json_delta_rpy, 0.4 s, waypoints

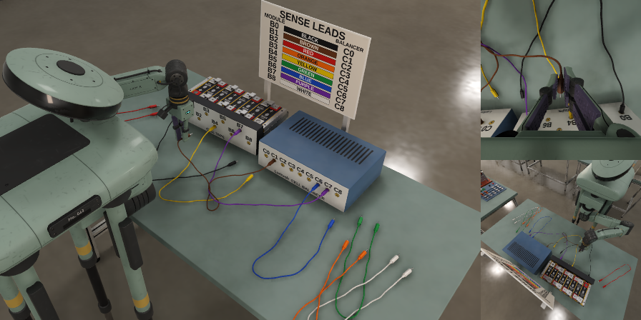R 559 139 114, 0 -1 -100, 11 99 -1, 10. Base. Camera -273 -847 1138, 56 49 -67, 66 -75 0

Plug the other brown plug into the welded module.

{"arm": {"position": {"x": 93.6, "y": 110.7, "z": 2.1}, "rotation": {"roll": 0.3, "pitch": -0.1, "yaw": 10.8}, "grip": 0.00}, "base": {"forward": -0.1, "left": 0.0, "turn_left": 0.0}}
